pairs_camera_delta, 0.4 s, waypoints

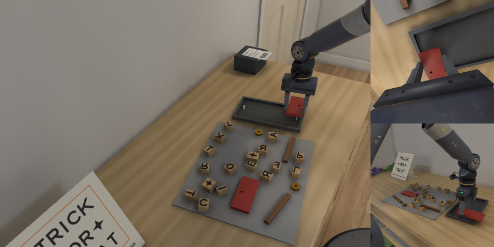R 397 -59 1138, 6 80 60, -91 -21 36, 51. Camera 1553, -7 -77 -63

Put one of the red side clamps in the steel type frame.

position x=-2 y=+0 z=-4 rotation rx=+0.3 ry=+0.1 rz=-0.1 grip=-9
